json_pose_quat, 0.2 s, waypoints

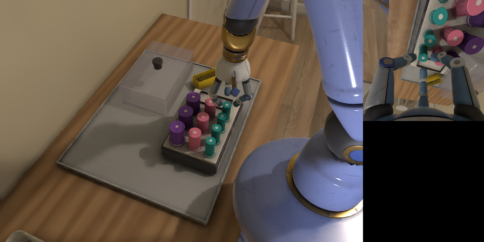R 353 -150 152, 0 0 -100, 100 -3 0, 34, tips 0 -25 146, 21 12 146, -22 12 146. Base. Camera 144 424 780, 34 -54 -77, -85 -52 -1
{"arm": {"position": [0.353, -0.150, 0.152], "rotation": [0.001, 0.718, 0.696, 0.001], "gripper": 0.034, "thumb": [0.000, -0.025, 0.146], "index": [0.021, 0.012, 0.146], "middle": [-0.022, 0.012, 0.146]}, "base": [0.000, 0.000, 0.000]}

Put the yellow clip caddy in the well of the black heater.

{"arm": {"position": [0.365, -0.166, 0.155], "rotation": [0.001, 0.736, 0.677, 0.001], "gripper": 0.059, "thumb": [0.000, -0.040, 0.146], "index": [0.035, 0.020, 0.146], "middle": [-0.034, 0.020, 0.146]}}
